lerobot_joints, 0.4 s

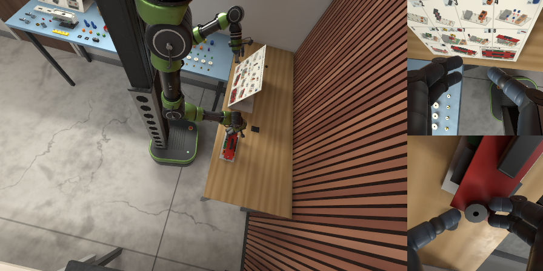R joints -7 -7 84 15 -41 156, 450 -158 42, -4 -1 -100, -92 -38 4, 31, tips 0 -25 129, 12 23 130, -12 22 130. L joints 0 -14 142 31 -109 86, 404 188 352, 43 16 -89, -14 -96 -24, 32, tips 0 25 146, 12 -24 147, -12 -24 147. Torso joints 838. Base. Camera 169 -653 1069, 7 40 -91, 99 7 11
{"right_j1.pos": -6.7, "right_j2.pos": -7.2, "right_j3.pos": 84.2, "right_j4.pos": 15.3, "right_j5.pos": -41.4, "right_j6.pos": 156.0, "right_grip.pos": 25, "right_thumb_x.pos": 0.0, "right_thumb_y.pos": -25.3, "right_thumb_z.pos": 129.5, "right_index_x.pos": 11.5, "right_index_y.pos": 23.3, "right_index_z.pos": 130.1, "right_middle_x.pos": -11.5, "right_middle_y.pos": 22.0, "right_middle_z.pos": 130.2, "left_j1.pos": -0.4, "left_j2.pos": -14.4, "left_j3.pos": 142.3, "left_j4.pos": 31.3, "left_j5.pos": -108.9, "left_j6.pos": 86.2, "left_grip.pos": 26, "left_thumb_x.pos": 0.0, "left_thumb_y.pos": 25.2, "left_thumb_z.pos": 145.5, "left_index_x.pos": 11.5, "left_index_y.pos": -24.1, "left_index_z.pos": 146.8, "left_middle_x.pos": -11.5, "left_middle_y.pos": -24.4, "left_middle_z.pos": 146.8, "t1.pos": 837.5, "forward.pos": 0.0, "left.pos": 0.0, "turn_left.pos": 0.0}

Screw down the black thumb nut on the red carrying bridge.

{"right_j1.pos": -1.3, "right_j2.pos": -3.6, "right_j3.pos": 81.6, "right_j4.pos": 37.1, "right_j5.pos": -63.7, "right_j6.pos": 105.3, "right_grip.pos": 25, "right_thumb_x.pos": 0.0, "right_thumb_y.pos": -24.6, "right_thumb_z.pos": 129.4, "right_index_x.pos": 11.5, "right_index_y.pos": 22.9, "right_index_z.pos": 131.1, "right_middle_x.pos": -11.5, "right_middle_y.pos": 23.0, "right_middle_z.pos": 130.6, "left_j1.pos": -0.4, "left_j2.pos": -14.3, "left_j3.pos": 142.3, "left_j4.pos": 31.3, "left_j5.pos": -108.9, "left_j6.pos": 86.2, "left_grip.pos": 25, "left_thumb_x.pos": 0.0, "left_thumb_y.pos": 25.4, "left_thumb_z.pos": 145.6, "left_index_x.pos": 11.5, "left_index_y.pos": -24.8, "left_index_z.pos": 146.1, "left_middle_x.pos": -11.5, "left_middle_y.pos": -24.8, "left_middle_z.pos": 146.0, "t1.pos": 837.5, "forward.pos": 0.0, "left.pos": 0.1, "turn_left.pos": 0.0}
